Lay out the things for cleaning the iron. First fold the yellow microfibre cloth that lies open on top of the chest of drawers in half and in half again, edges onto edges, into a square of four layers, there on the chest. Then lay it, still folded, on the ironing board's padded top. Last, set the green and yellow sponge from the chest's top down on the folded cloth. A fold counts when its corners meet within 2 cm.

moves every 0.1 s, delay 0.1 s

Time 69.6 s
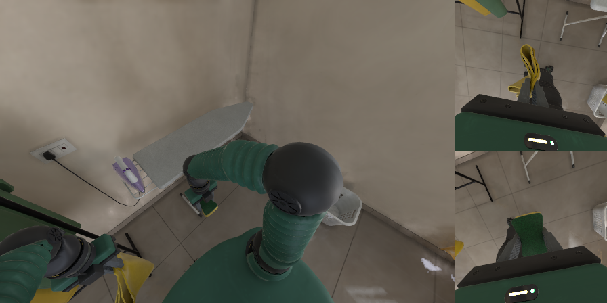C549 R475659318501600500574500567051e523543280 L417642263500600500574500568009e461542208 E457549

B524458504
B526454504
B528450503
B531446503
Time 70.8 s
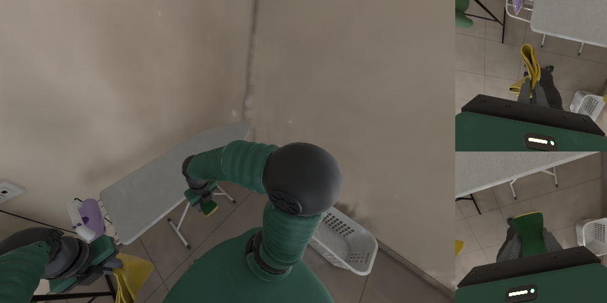C549 R474659317500600500574500567051e522543279 L416642263500600500573500568009e460542207 E457549

B533441504
B533443504
B532445504
B530447504
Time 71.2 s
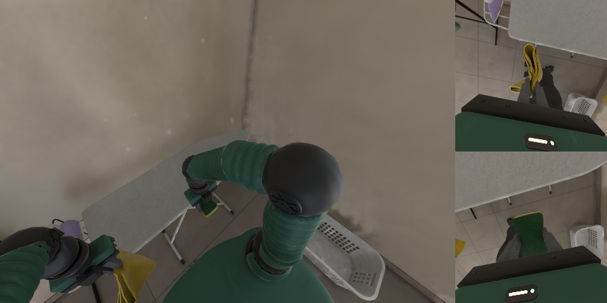C549 R474659317500600500574500567051e521543278 L416642262500600500573500568009e460542206 E457549

B528450504
B526454504
B524458503
B521462502
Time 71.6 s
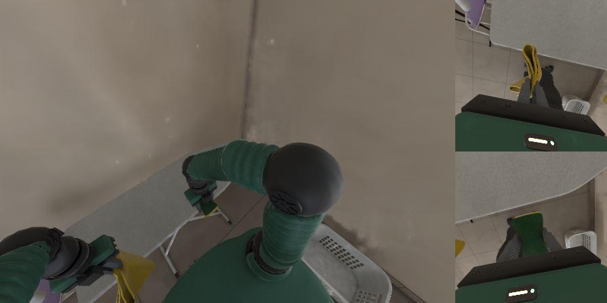C549 R474660317500600499574500567051e521543277 L416642262500600500573500568009e460542205 E457549

B519467502
B516472502
B513476502
B510482502
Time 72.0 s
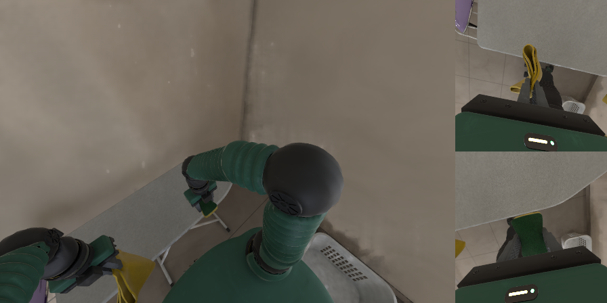C549 R474660316500600499574500567051e521543277 L415642262500600500574500568009e460542205 E457549

B507488501
B504493500
hold
hold
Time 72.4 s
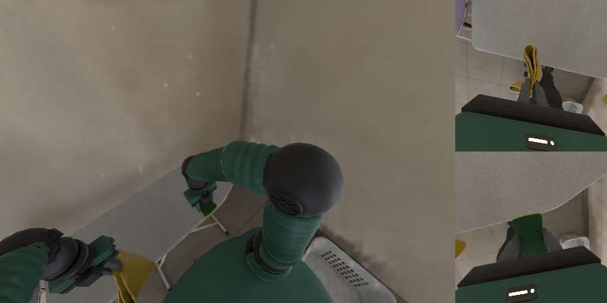C549 R473660316500600499574500567051e521543277 L415642262500600500573500568009e459542205 E457549

hold
hold
hold
hold
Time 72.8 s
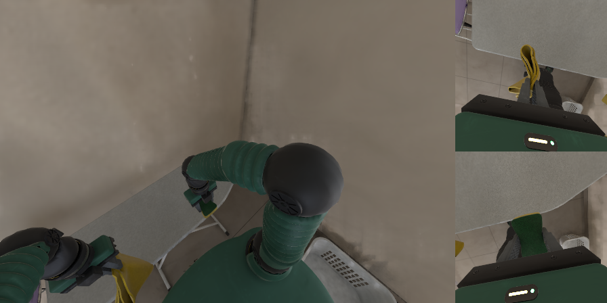C549 R474659317500600500574500568051e522543279 L416642263500600500573500568009e460542207 E457549

hold
hold
hold
hold
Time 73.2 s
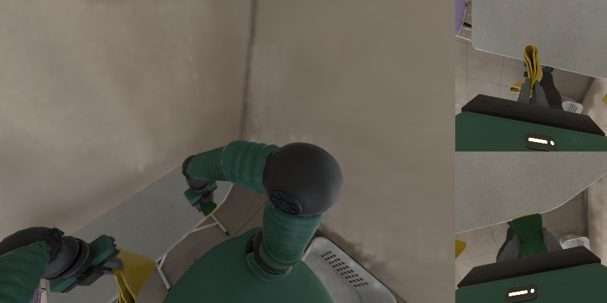C549 R474659317500600500574500567051e522543278 L416642263500600500573500568009e460542206 E457549

hold
hold
hold
hold
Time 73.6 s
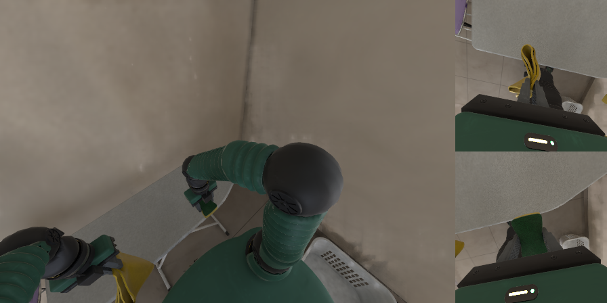C549 R474659317500600500574500567051e522543278 L416642263500600500573500568009e460542206 E457549

hold
hold
hold
hold
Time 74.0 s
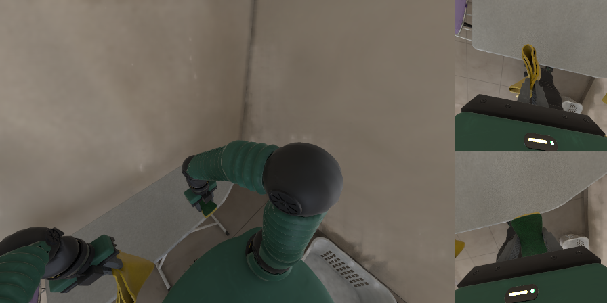C549 R474659317500600500574500567051e522543278 L416642263500600500573500568009e460542206 E457549

hold
hold
hold
hold
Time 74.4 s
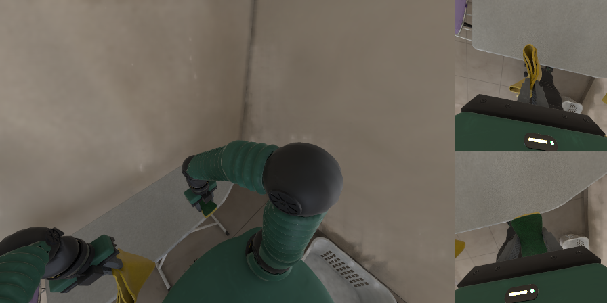C549 R474659317500600500574500567051e522543278 L416642263500600500573500568009e460542206 E457549

hold
hold
hold
hold
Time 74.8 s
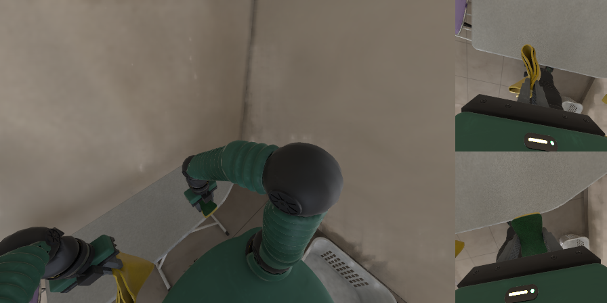C549 R474659317500600500574500567051e522543278 L416642263500600500573500568009e460542206 E457549

hold
hold
hold
hold
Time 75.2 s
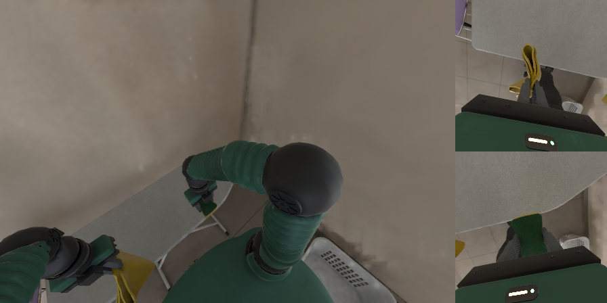C549 R474659317500600500574500567051e522543278 L416642263500600500573500568009e460542206 E457549

hold
R504499504 L503499507501499499500
R508499511 L506499517502499498500
R514499520 L509500532503500497500
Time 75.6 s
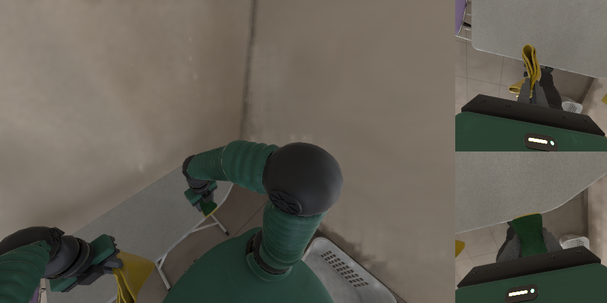C549 R474659317500600500574500568051e522543279 L416642263500600500573500568009e460542207 E457549

R518499527 L511501545504500496500
R521499532 L514502553505499495500
R522499534 L515502555507499494500
R522498533 L515502556507499494500
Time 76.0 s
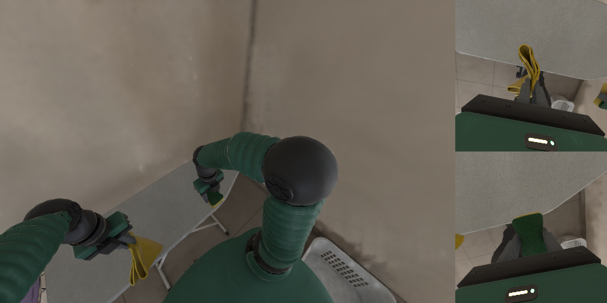C549 R481660329500600499574500568051e522543283 L420643281506600504573493568009e449543214 E457549

R522498532 L516501556507500494500
R522498533 L516502557507500494500
R521499533501500500500 L515502557507499494500
R520499533 L514502557507499494500
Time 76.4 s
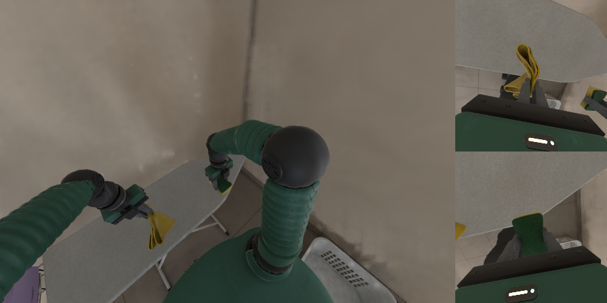C549 R489659341500600499574500568051e523545290 L426644302513598511572483567009e436548227 E457549

R519498532 L514503556508500494500
R518498531 L514504556508500494500
R516498529 L513504555507500494500
R514499526 L512505552506500494500
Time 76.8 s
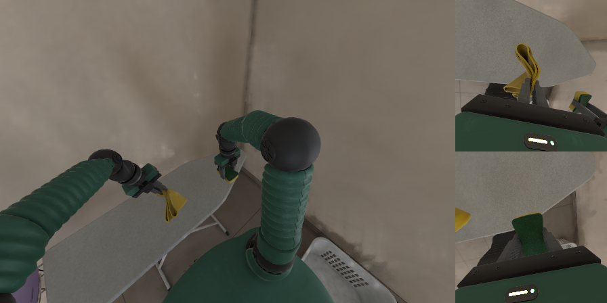C549 R498659357500600499574500568051e525547298 L433646329522595520570470565009e429558241 E457549

R509499522 L510506547506499495500
R503498515 L507507534506499496500
R497498507 L502508519
R493499501 L493512501
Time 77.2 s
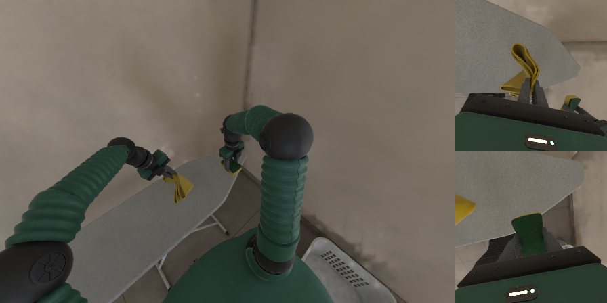C549 R502660367500600499574500568051e525550304 L437650348529592526567462563009e426570254 E457549

R492500499 L484518487502500499500
R491501498 L476523477
R489502497 L472525472
R488503497 L471526471
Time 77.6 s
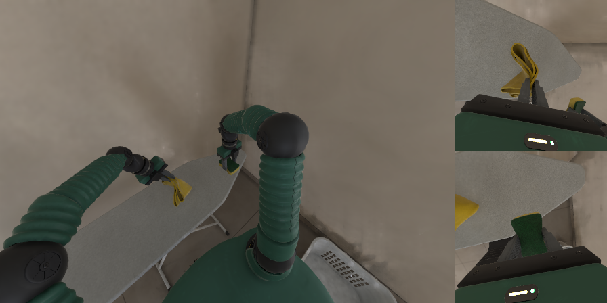C549 R499661368500600500574500568051e524551306 L431658346529591528567459562009e422571253 E457549

R488503497 L471525472
R484503494 L472524472
R479504491 L471524472
R472505486 L470524471e477510487
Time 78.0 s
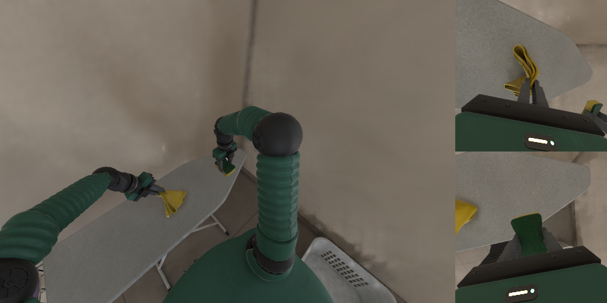C549 R494663367500600500574500567051e522552307 L419670334530591528567459562009e414571247 E457549

R467506481 L470523471
R462506477 L470522470
R459506476 L470521470
R458507474 L470520471
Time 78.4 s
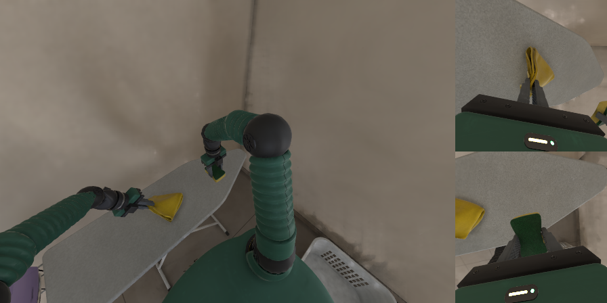C549 R480666360500600500574500568051e517552307 L406680323530591528567459562009e406575240 E457549

R458507474e483506503 L471520472
R459507474 L473518473500500500500
R462506476 L475516475499500501500
R468505478500499501500 L476515477496500504500
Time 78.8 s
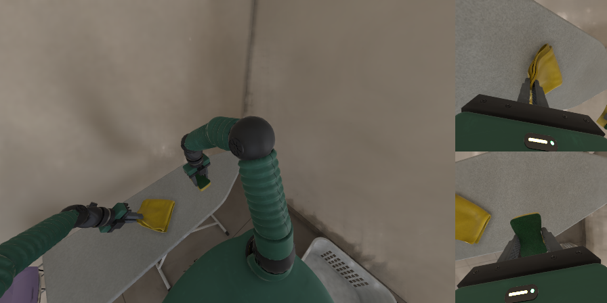C549 R464669351501600500574500567051e509554308 L395688313530591528567459562009e399579235 E457549

R473503482 L478514478493500507500
R481502487 L482511482492500509500
R489501492 L487507487493500508500
R495500496 L494502493496500505500
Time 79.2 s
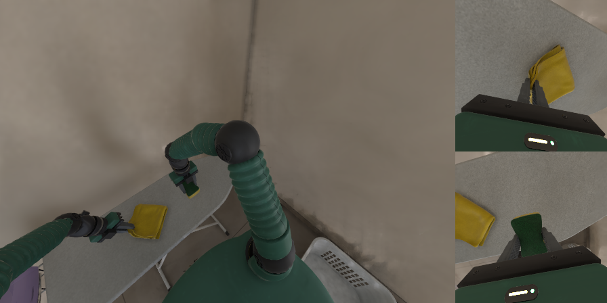C549 R450672342500600500573500568051e503556308 L384696302522595520570470565008e399580236 E457549

hold
L501499499499500501500
L501499499
hold
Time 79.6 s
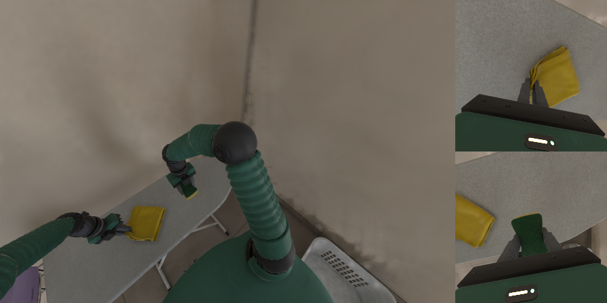C549 R449672341500600500573500568051e502557307 L383697301518597517571475566008e400580237 E457549

L500500499
L500503498
L499504498
L499504498
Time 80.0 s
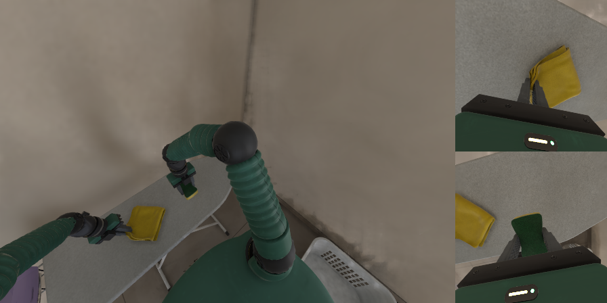C549 R449672341500600500573500568051e502557307 L382698300518597517571475566008e399580237 E457549

L499504498499500501500
L499503498
L499503498500500501500
L499504498
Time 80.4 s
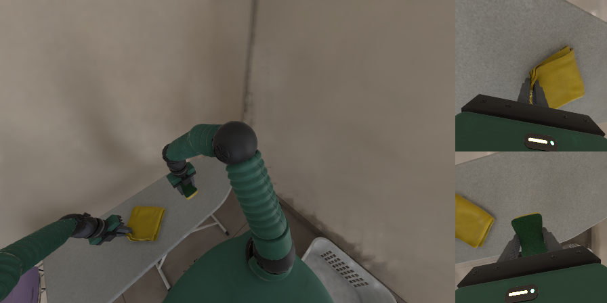C549 R449672341500600500573500568051e502557307 L382700300518597516571476566008e399582238 E457549

L500504498
L499504498
L501498500
hold
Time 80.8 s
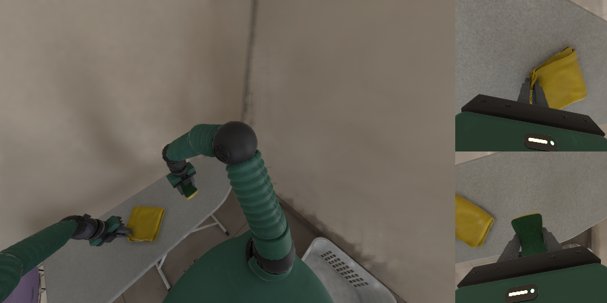C549 R449672342500600500573500568051e502557308 L381702300518597517571476566008e398583238 E457549

hold
hold
hold
hold
L499499498500500500515
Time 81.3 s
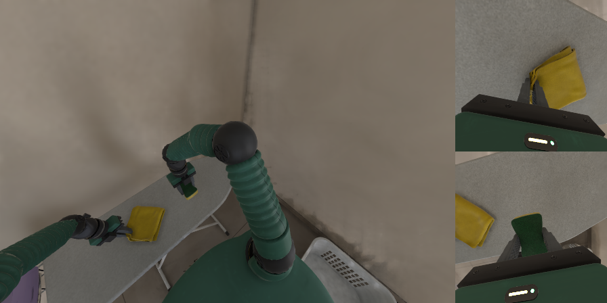C549 R449672342500600500573500568051e502557308 L381701300518597516571476566008e398582238 E457549

L498499496500501500537
L495498494
L494497493499500501540
L493497492499500501529
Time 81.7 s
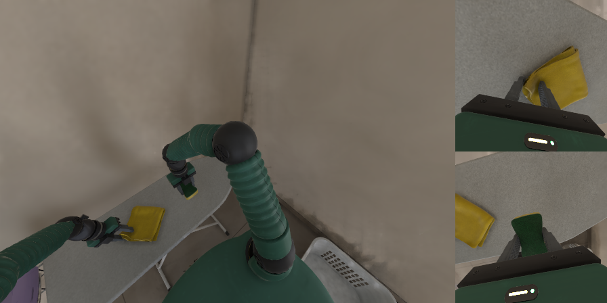C549 R449672341500600500573500568051e502557307 L380701298518597516572476565046e398582237 E457549

L493496491500500501532
L492495492
L493493493
L495487494
